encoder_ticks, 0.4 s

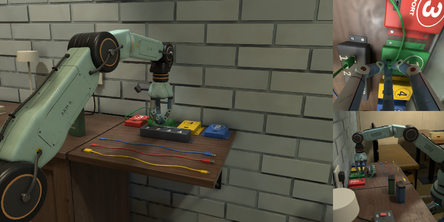R joints 15 31 55 4 81 15, 605 -148 839, 0 0 -100, 86 -51 0, 2, tips 0 -10 147, 8 7 148, -6 3 148. Torso joints 30. Base. Camera -418 -411 1159, 94 22 -26, 23 -97 1
2221,2401,2671,2092,2966,2221,2,0,-10,147,8,7,148,-6,3,148,30,0,0,2048

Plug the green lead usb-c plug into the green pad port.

2220,2400,2672,2093,2966,2221,0,0,-2,144,-1,-1,142,2,-1,142,30,0,0,2048
